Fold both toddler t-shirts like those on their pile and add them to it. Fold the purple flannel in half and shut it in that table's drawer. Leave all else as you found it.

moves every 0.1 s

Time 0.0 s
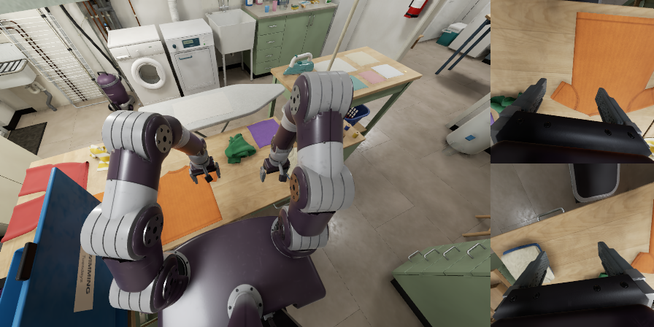C557 R532669342500600500405500469094e535547315 L457672340500600500405500469094e453557299

R500499499500500500496 L500499499500500500497
R498500498 L500500500
R494502496500499500491 L500502502500499500496
R488506493500498500500 L499505505500498500500
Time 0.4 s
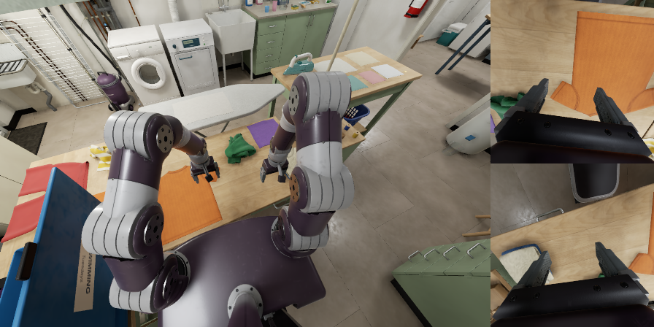C557 R531670341500600500405500468085e534548315 L457672340500600500405500468087e453558300

R483509491500498500496 L499508508500498500497
R477512487500498500500 L499511512
R471515484500498500495 L499514515501499500496
R466517481 L499516517501498500500
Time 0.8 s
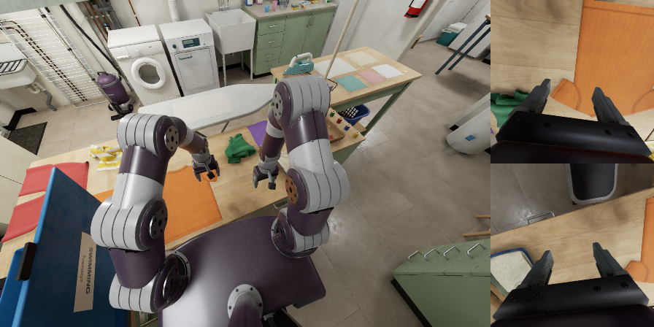C557 R521676336501600499406501466076e527551317 L456678346500600500406500466080e453563304

R463519479500499501496 L499517519501498500497
R461521478500498501500 L498519521501498500500
R459523477501498501496e463521495 L498520522500498500497e499514511
R457523477501498501500 L498521523
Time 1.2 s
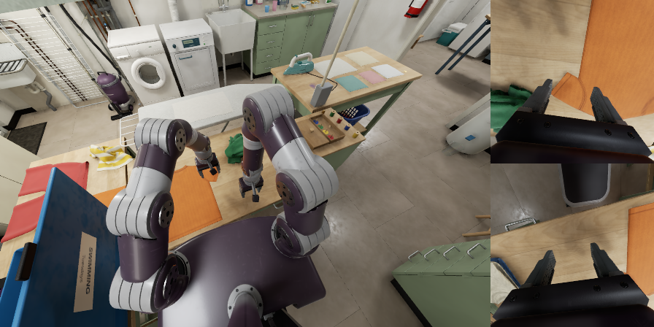C557 R505685327500600500407500464068e513557318 L456686355500600499407499463074e453572311

R456523477500498500495e467525480 L499521522501499500496e499517512
R457521479500498500500 L499520522501498500500
R458520480501498500496 L500520520501498500497
R462520480 L500519520501498500500
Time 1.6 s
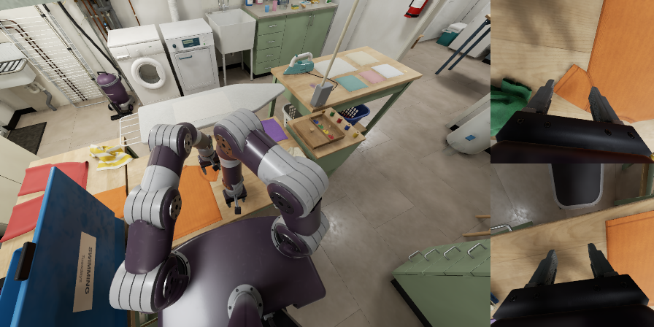C557 R488694318501600500408501461059e498567311 L455694364500600499408499461067e453583318

R464519482500498501495 L500517519501498500496
R469517483500498501500e479519484 L500514517e500515504
R474514485500498501496e484516486 L500512513501499500497
R480509489e488512489 L500509510501498500500
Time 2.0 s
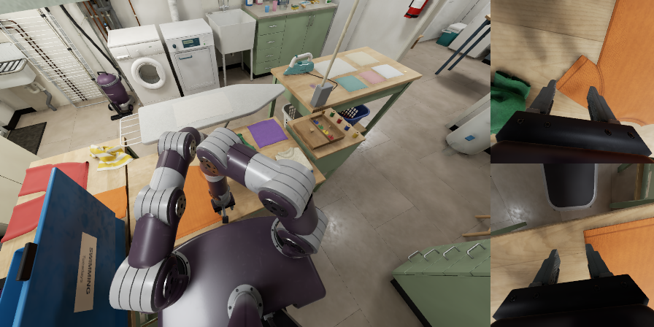C557 R476702311500600500409500459050e488575305 L455701371500600499409499459060e453592322

R487506493500498500500 L501506507
R492502496 L501501505501499500500
hold
L500500499
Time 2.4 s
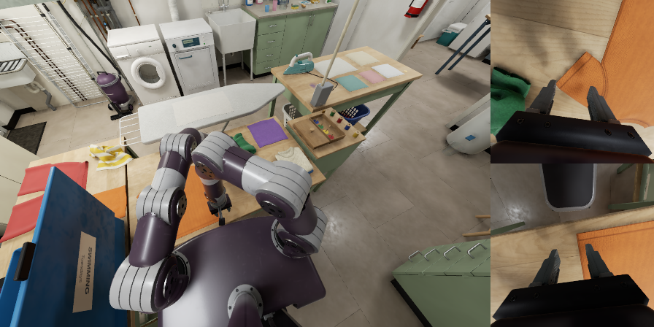C557 R473702310501600500409500458050e485576303 L455701373500600500409500458060e453595323

hold
hold
hold
L501498499
hold
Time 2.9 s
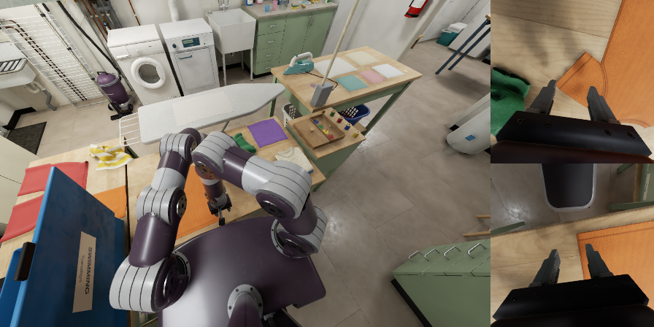C557 R473702310500600500409500458050e485576303 L455701373500600500409500458060e453595322

R501499499 L501498499
hold
hold
R500499499 L500499499
R498501498 L499501498
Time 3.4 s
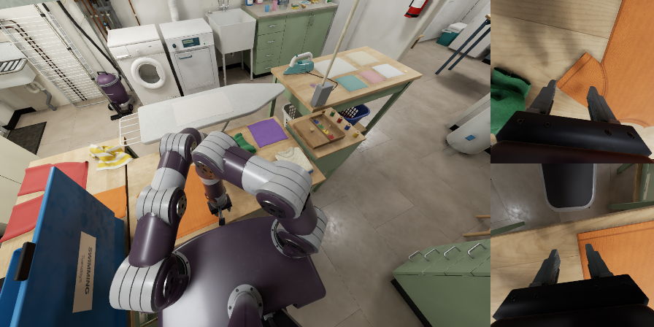C557 R473702310500600500409500458050e485576303 L455701373500600500409500458060e453595322

R496502496 L497503496
R493505495 L496507494
R492506494 L495509494
R493508495 L496510494
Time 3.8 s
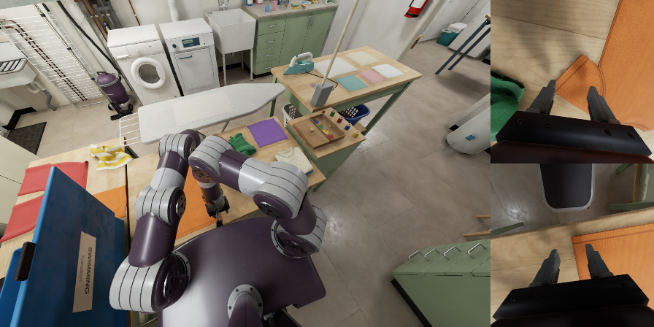C557 R471704308501600500409500458050e483578302 L454704371500600500409500458060e452596323

R495507496 L497509496
R497508497 L498509497
R499507498 L500508499
R500508499 L501508499
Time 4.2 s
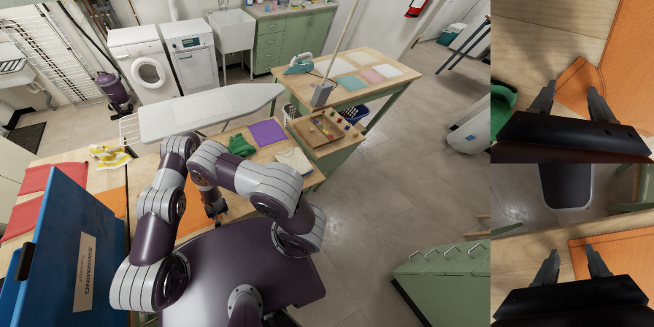C557 R469708307501600500409500458050e481582301 L453708370500600500409500458060e452599323

R501507500 L501507499
R500505500 L500505499
R500503499 L500503499
R500502499
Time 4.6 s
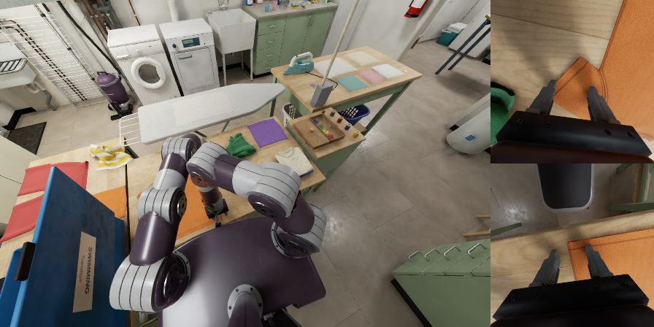C557 R469710308500600500409500458050e480584302 L453710370500600500409500458060e451601323

L500501499
hold
hold
hold
R500501500
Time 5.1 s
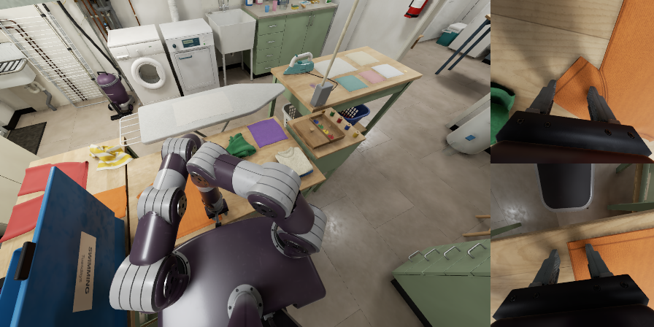C557 R469710308500600500409500458050e480584302 L453710370500600500409500458060e451601324

hold
R501501500501500500494 L500501499500500500492
hold
R500501499500500500500
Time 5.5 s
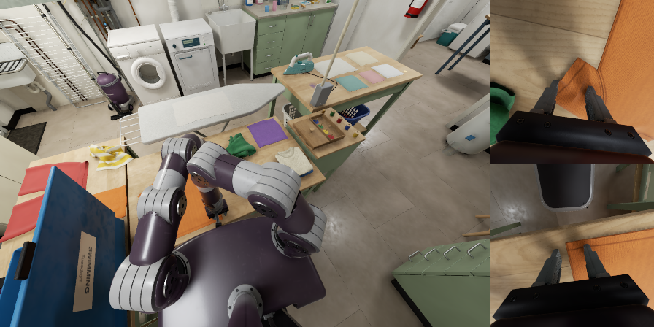C557 R469710308500600500409500458044e480584302 L453710370500600500409500458052e451601324

hold
hold
hold
R501501500500500500494 L500501499500500500493
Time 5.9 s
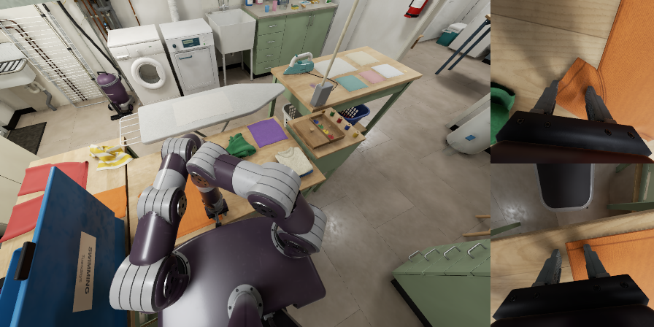C557 R469710308500600500409500458044e480584302 L453710370500600500409500458052e451601324

hold
hold
R501501499
R501501499500500499493 L500501499499500500492
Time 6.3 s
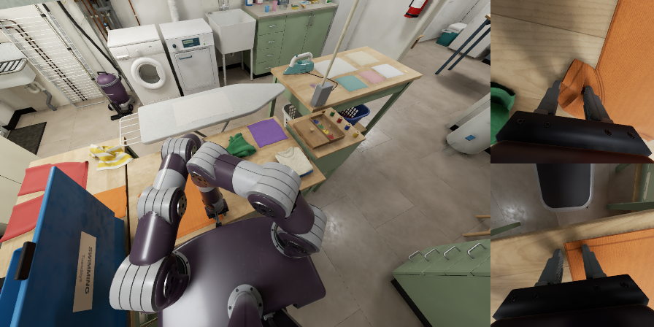C557 R469710308499600500409499458031e480584302 L453710370500600500409500458037e451601324

hold
hold
hold
hold
R501501499500500500494 L500501499500500500492
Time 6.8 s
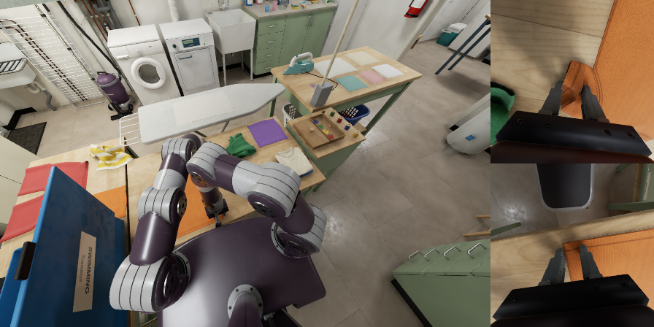C557 R469710308500600500409500458031e480584302 L453710370500600500409500458037e451601324

hold
hold
hold
R501501500500500500494 L500501498500500501493
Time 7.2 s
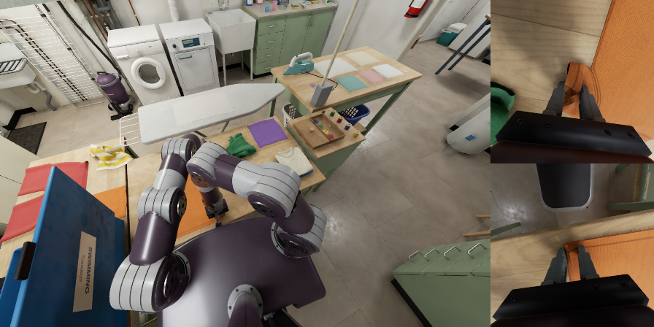C557 R469710308500600500409500458025e480584302 L453710370501600500409500458029e451601324

hold
hold
hold
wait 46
R501501499500500499493 L501501499500499500492
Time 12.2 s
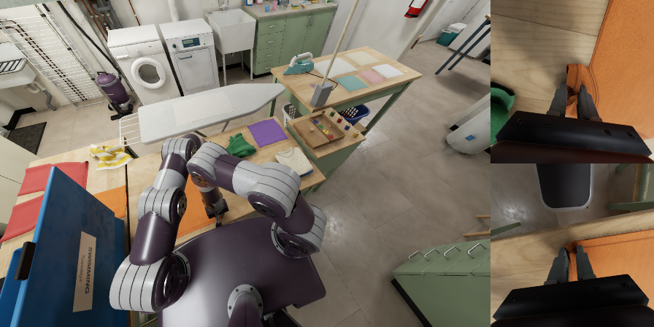C557 R469710308499600500409500458019e480584302 L453710370500600500409500458022e451601324

hold
L500501499500500500500
hold
hold
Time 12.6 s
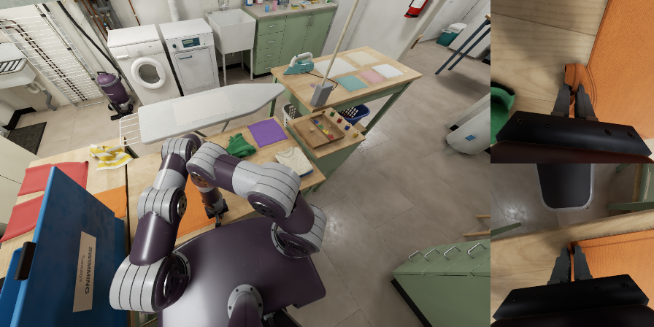C557 R469710308500600500409500458012e480584302 L453710370500600500409500458015e451601324

hold
R501501500500500500496 L500501498500500500494
hold
R501501499500499500497
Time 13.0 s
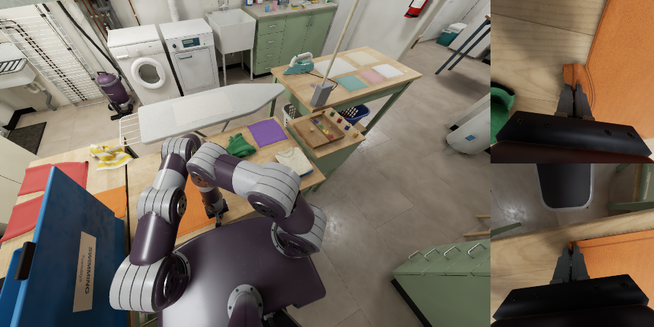C557 R469710308500600500409500458007e480584302 L453710370500600500409500458008e451601324

hold
R501502499500500500504
hold
hold
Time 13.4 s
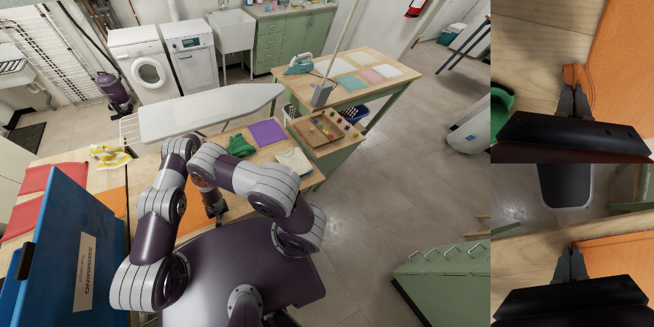C557 R469710308500600500409500458006e480584302 L453710370500600500409500458008e451601324

R501501499500500500495 L501501499499500500495
hold
hold
hold
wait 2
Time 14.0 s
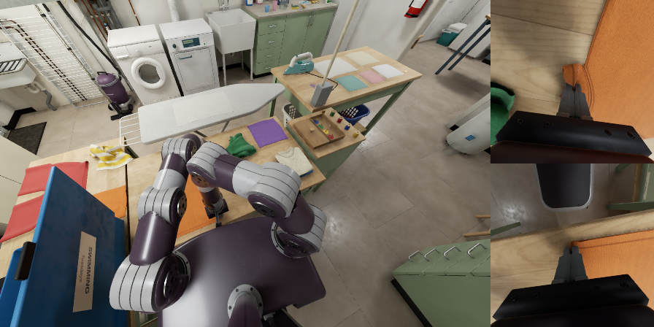C557 R469710308499600500409499458003e480584302 L453710370500600500409500458004e451601324

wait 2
R502500500 L501499499
R503498501 L502496500
R504496501 L504493501
R505494502 L506491501
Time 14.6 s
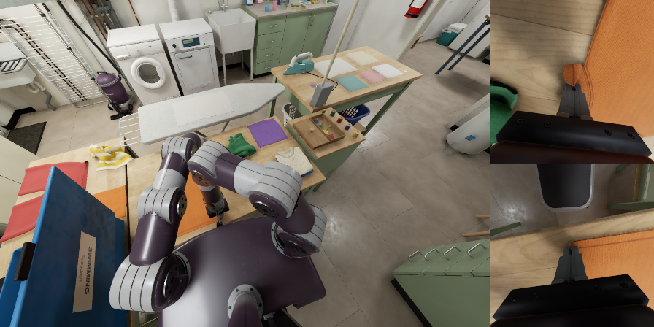C557 R470709308499600500409499458003e481583302 L454709370500600499409500458004e452600323

R506494502 L507490501
R506494503 L508490502
R508496504e508497503 L509492504501500500500e503499501
R512498505e511499504 L512495505502500499500e503500501
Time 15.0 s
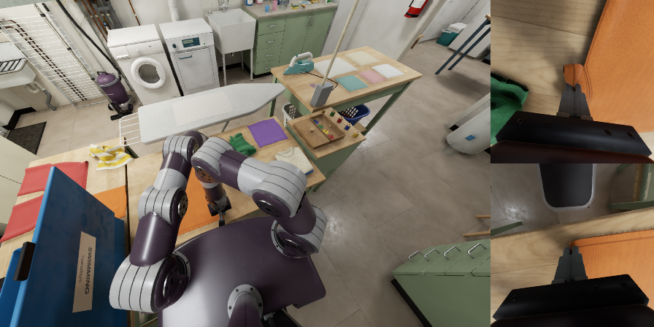C557 R473707310499600500409499458003e484581303 L457705372500600500409500458004e454598323

R516498507e513499506 L515496506503500499500
R519498508e515499507 L518495507503499499500e505500500
R523499509500500499500e515499511 L521496508503499499500
R525499510 L523496509503500499500
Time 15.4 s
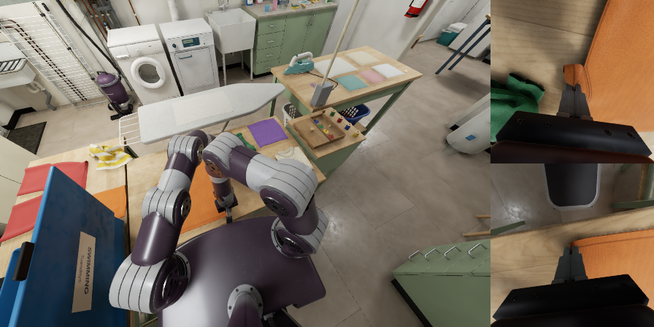C557 R481707314500600500409500457003e489580307 L465704376501600504410503457004e457598323

R527499511 L524497509
R527498511 L524496510502500499500
R525498510 L523497510503500499500
R523498509 L522497509503500498500
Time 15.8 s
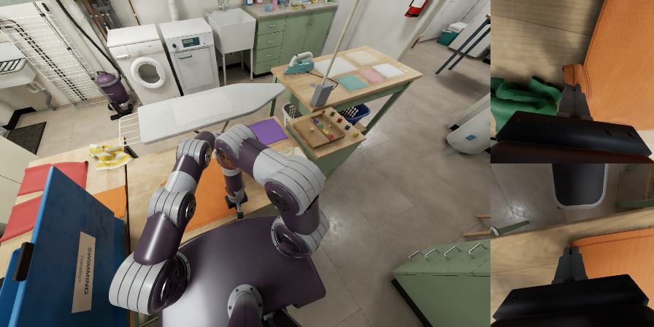C557 R492706318500600500409499457003e496579313 L474703380502600507410505458004e462601322

R520498509 L519497507503500498500
R517499508 L516498506503500499500
R512499506 L511498504503500499500
R507499503 L507498503
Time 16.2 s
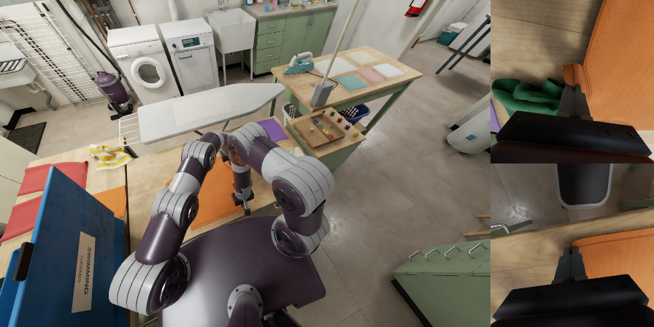C557 R498706322500600500409500458003e503580315 L480702382504599510410508458004e465603322

R503498501 L503498501502500499500
hold
hold
L500499499
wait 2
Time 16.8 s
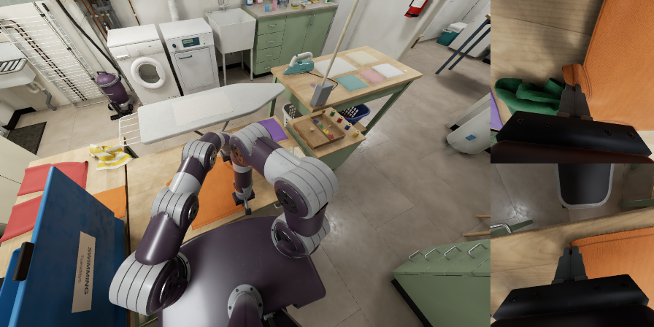C557 R499706322500600500409500458003e505579314 L481702383504599512410509458004e466603322

hold
R499497499501500499500 L497496498500500499500
R498495499501500497500 L495492497499500498500
R497493498502500496500 L492486495499500497500
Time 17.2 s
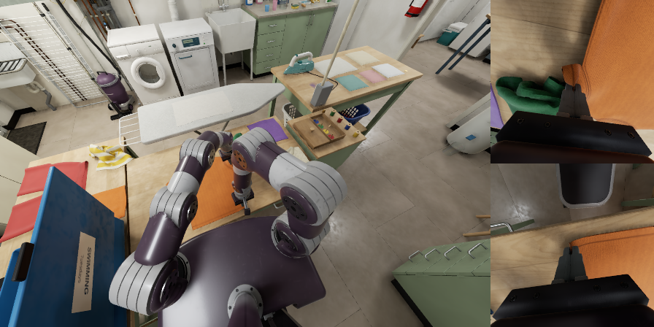C557 R498705322502600501409503458003e507579310 L480700382506599511410510458004e465601322

R496491497502500496500 L489484493499500497500
R495491497502500496500 L487483493500500497500
R495492497502500496500 L486484493500500497500
R494493496502500495500 L486487494500500496500
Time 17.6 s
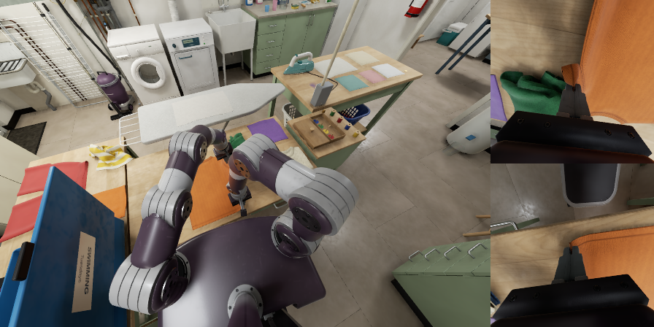C557 R496702321508600504410509458003e507578304 L474693380510599511410514458004e461592321

R493494497503500493500 L486490493501499496500
R493495496503500492500 L485492492501500496500
R492495496503500493500 L483493492502500495500
R492496495503500493500 L482495491502500495500
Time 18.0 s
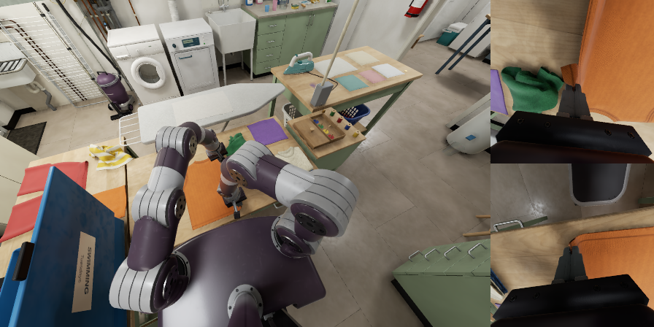C557 R493700320518598509411520459003e505579299 L468691377517598514411521459004e455586320

R492498496503500492500e484504495 L483497491502500496500
R492499495504500492500 L483498491502500495500
R492500496504500492500 L483501492503500493500
R492501496504500491500 L483503492503500492500
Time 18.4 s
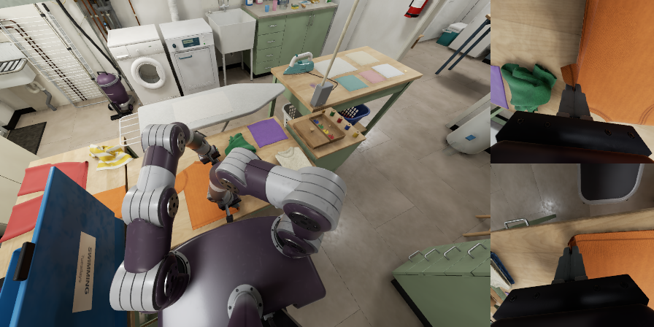C557 R490700318530595514414533460003e498582296 L461691374525595517414530460004e448583319

R492501496504500491500 L483505491503500492500
R493501496504500491500 L484506492503500493500
R494501496504500492500 L485507493504500493500
R495502496504500493500 L488508493503500493500
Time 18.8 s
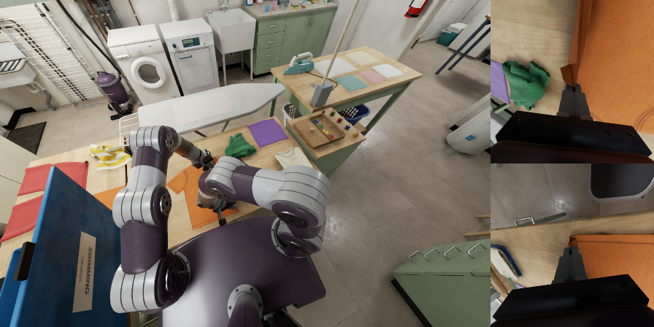C557 R487701317541589519419545463003e492586294 L455694371535591522417541461004e440584318

R495503496503500494500 L490509493503500493500
R496503496503500494500 L491511494503500494500
R496504497503500494500 L491513495503500494500
R496504498503500494500e484511498 L491513495503500494500
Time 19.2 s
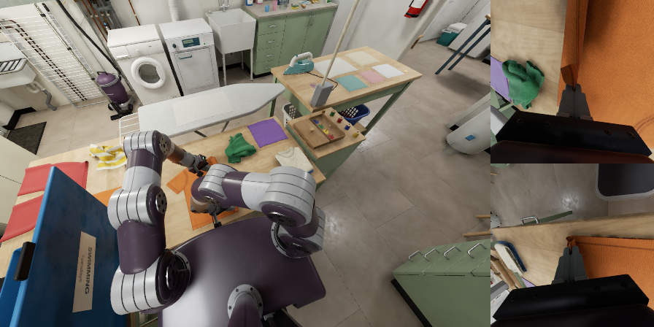C557 R485702316549584523423554465003e487591292 L450699369543587525421549463004e434589318

R497504498502500494500e484511499 L492511496503500494500e491509499
R498503498502499494500e486511499 L495509497503500494500
R499502498503500494500 L498506498503500494500
L499503498
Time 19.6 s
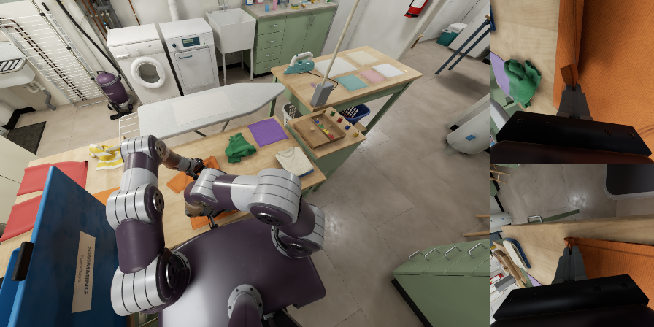C557 R484703315556579526428561467003e482595291 L448702368549582529425557465004e429594318

hold
hold
hold
hold
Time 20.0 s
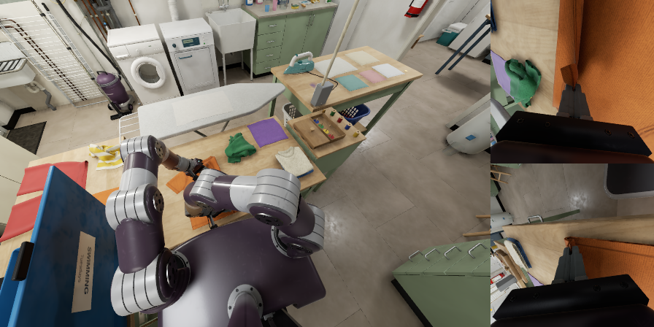C557 R484703315556579526428561467003e481596291 L448702368549582529425557465004e428594318

L501499500500500499500
hold
hold
hold
L501499499
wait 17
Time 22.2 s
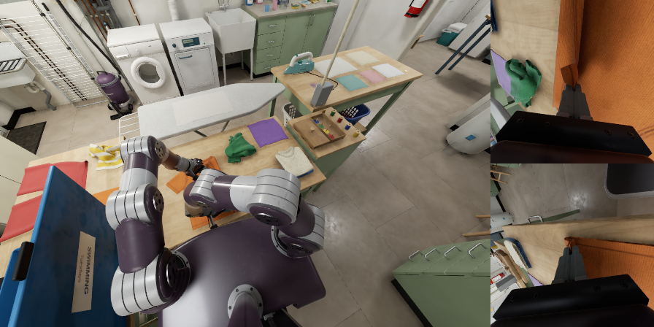C557 R484703315556579526428561467003e481596291 L448702368550582529426558465004e428594318

R501500499500500500515 L501499499500500500514
R500499499500500500508 L501499499500500500507
Re496499500 L500499499
hold
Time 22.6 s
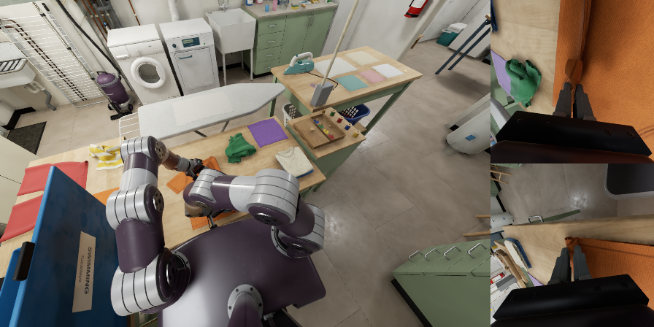C557 R484704315556579526428562467011e481596291 L448703368550582529426558465011e428595318

hold
hold
hold
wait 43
R501499500500500500511 L501499500500500501511
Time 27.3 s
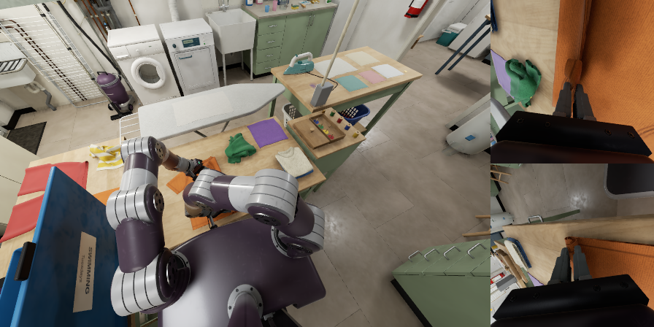C557 R484704315556579526428562467011e480596291 L448703368550582529426558465011e428595318

R500499499 L500499499
R499499499e495498501 Le500500499
R496498497499500502500e496496501 L496500497500500501500
R493498496498500505500e498491501 L491500496499500503500e498500498
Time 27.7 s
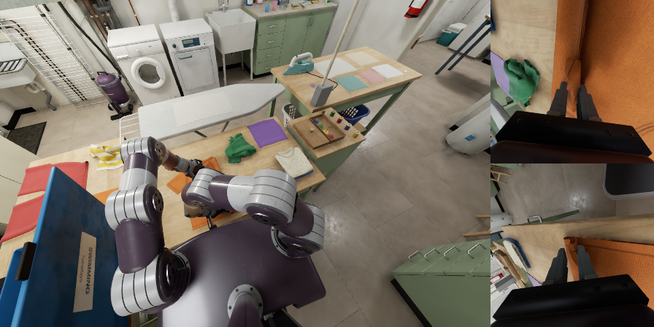C557 R483704314554580525427560466022e479596291 L447704367549583528425556465022e428595318

R489497494497500507500e500494501 L486500493497500505500e495497498
R486497492497500508500e501490498 L482501490497500505500e497497498
R483497491497500508500 L479501489497501505500
R482497491497500508504 L477501489497501505506
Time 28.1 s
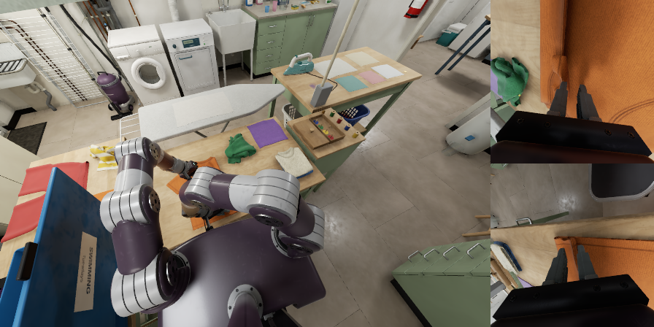C557 R476704311545586522421550464024e479592290 L439705363543587524421549463022e425595316

R481498491496500508500 L477499490496500506500
R480499491496500508504 L478498490496500508509
R478499491496500509500 L477497489496500509500
R476498490496500509504 L475495488495500509506
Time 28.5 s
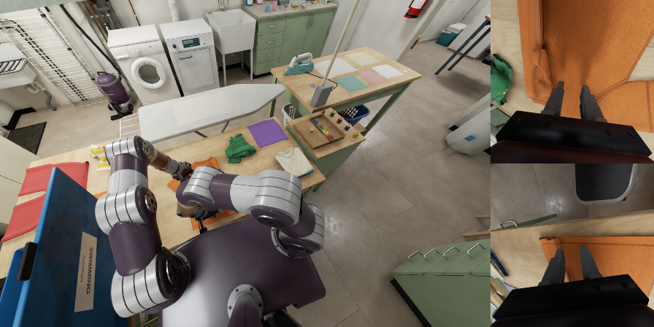C557 R467703308535592517416539461034e480590289 L429704359534592519417539461039e422592315

R476498489496500509500 L474494488495500509500
R474499488496500509504 L473494488495501509505
R474499488496500509500 L473494487495501509500
R475499489495500509504 L473493488495500509506
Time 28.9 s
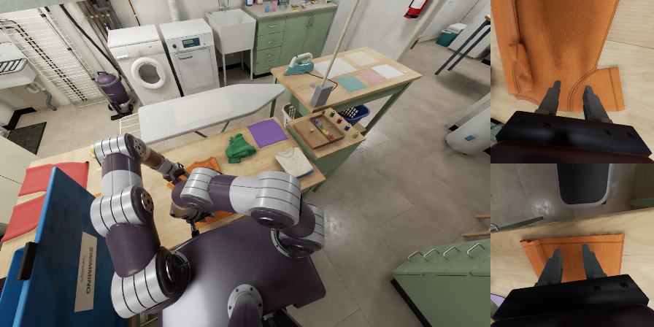C557 R456703303524597511412526459042e479589288 L417702354523597513412526459050e419588313

R476499489495500510500 L475493489495500510500
R478499490496500510504 L477494489495500510505
R481499491496500509500 L480495490495500509500
R483499492496500509504 L483495491495500509505
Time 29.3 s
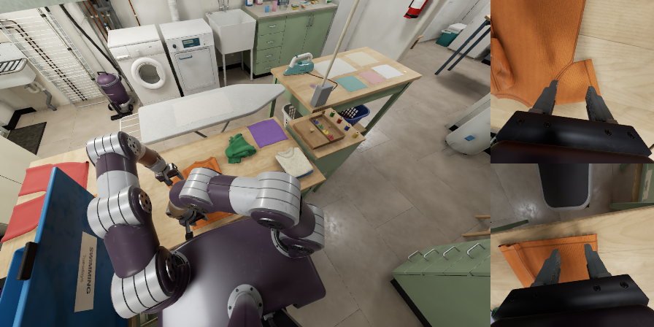C557 R447703299511599505410512458050e479588287 L407700350511599506410512458060e417585312

R488499494496500509500 L487496493495500509500
R493499496496500509500 L492497496495500509500
R497499498497500507500 L497498497496500507500
hold
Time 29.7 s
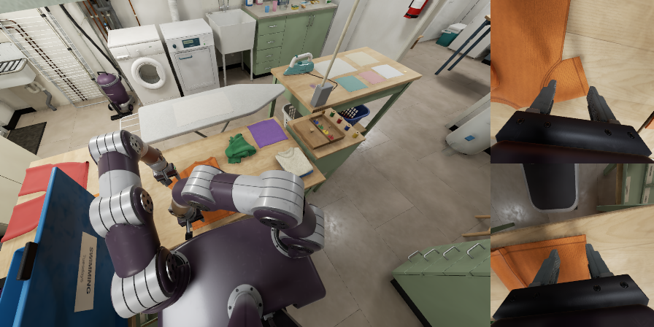C557 R444703297500600500409500458050e480587288 L404699348500600500409500457060e419584312

hold
hold
hold
hold
R502499500
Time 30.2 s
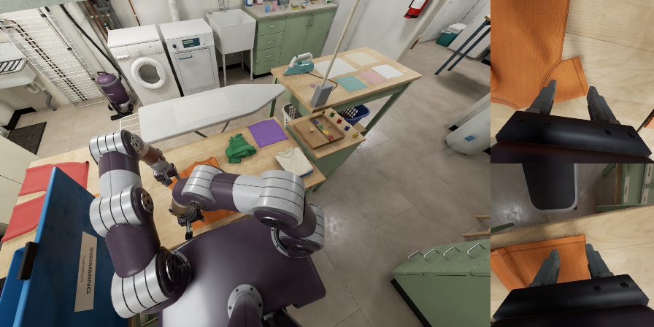C557 R444703297500600500409500458050e480587288 L404699348500600500409500458060e420584313

L502499500
hold
hold
R504498504
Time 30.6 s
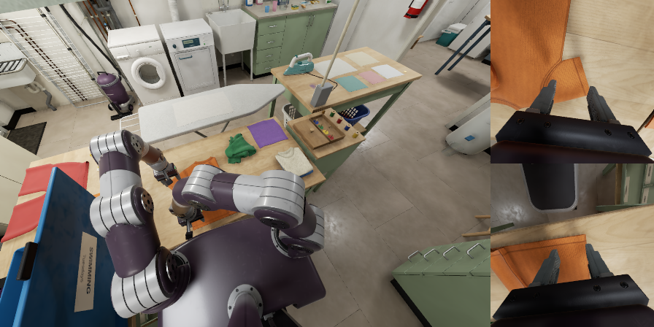C557 R444703298500600500409500458050e480587288 L404700348500600500409500458060e420584313

R506497510
R509495520
R512493528
R514491535
